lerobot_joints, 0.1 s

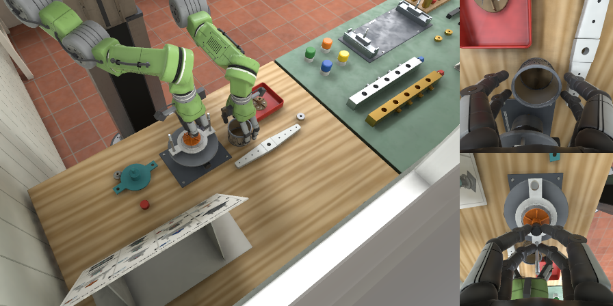R joints -23 6 46 59 131 139 -28, 514 11 150, 0 8 -100, -100 0 0, 12, tips 19 -14 147, 18 15 147, -18 9 145, -18 -7 144. L joints -5 2 42 53 140 119 -35, 536 160 51, 0 0 -100, 100 0 0, 90, tips 18 53 147, 18 -53 146, -18 -53 147, -18 53 147. Torso joints 844. Base. Camera 1019 -218 901, -43 30 -85, 58 82 0
{"right_j1.pos": -23.5, "right_j2.pos": 6.1, "right_j3.pos": 46.0, "right_j4.pos": 58.6, "right_j5.pos": 131.1, "right_j6.pos": 139.5, "right_j7.pos": -28.4, "right_grip.pos": 10, "right_thumb_x.pos": 18.7, "right_thumb_y.pos": -13.8, "right_thumb_z.pos": 146.8, "right_index_x.pos": 18.4, "right_index_y.pos": 14.7, "right_index_z.pos": 147.0, "right_middle_x.pos": -18.4, "right_middle_y.pos": 8.8, "right_middle_z.pos": 144.8, "right_ring_x.pos": -18.4, "right_ring_y.pos": -6.7, "right_ring_z.pos": 144.3, "left_j1.pos": -4.8, "left_j2.pos": 1.9, "left_j3.pos": 41.8, "left_j4.pos": 52.7, "left_j5.pos": 140.0, "left_j6.pos": 118.7, "left_j7.pos": -35.5, "left_grip.pos": 71, "left_thumb_x.pos": 17.9, "left_thumb_y.pos": 52.6, "left_thumb_z.pos": 146.9, "left_index_x.pos": 18.4, "left_index_y.pos": -53.2, "left_index_z.pos": 146.3, "left_middle_x.pos": -18.4, "left_middle_y.pos": -52.7, "left_middle_z.pos": 147.2, "left_ring_x.pos": -18.4, "left_ring_y.pos": 52.6, "left_ring_z.pos": 146.9, "t1.pos": 844.1, "forward.pos": 0.0, "left.pos": 0.0, "turn_left.pos": 0.0}

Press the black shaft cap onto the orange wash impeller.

{"right_j1.pos": -23.5, "right_j2.pos": 6.0, "right_j3.pos": 46.0, "right_j4.pos": 58.7, "right_j5.pos": 131.1, "right_j6.pos": 139.4, "right_j7.pos": -28.4, "right_grip.pos": 0, "right_thumb_x.pos": 18.7, "right_thumb_y.pos": -12.8, "right_thumb_z.pos": 146.3, "right_index_x.pos": 18.4, "right_index_y.pos": 12.2, "right_index_z.pos": 146.5, "right_middle_x.pos": -18.4, "right_middle_y.pos": 8.4, "right_middle_z.pos": 144.7, "right_ring_x.pos": -18.4, "right_ring_y.pos": -6.8, "right_ring_z.pos": 144.4, "left_j1.pos": -4.8, "left_j2.pos": 1.9, "left_j3.pos": 41.8, "left_j4.pos": 52.7, "left_j5.pos": 140.0, "left_j6.pos": 118.7, "left_j7.pos": -35.5, "left_grip.pos": 72, "left_thumb_x.pos": 18.0, "left_thumb_y.pos": 52.7, "left_thumb_z.pos": 146.9, "left_index_x.pos": 18.4, "left_index_y.pos": -53.2, "left_index_z.pos": 146.3, "left_middle_x.pos": -18.4, "left_middle_y.pos": -52.9, "left_middle_z.pos": 147.1, "left_ring_x.pos": -18.4, "left_ring_y.pos": 52.5, "left_ring_z.pos": 146.9, "t1.pos": 844.1, "forward.pos": -0.1, "left.pos": 0.0, "turn_left.pos": 0.0}
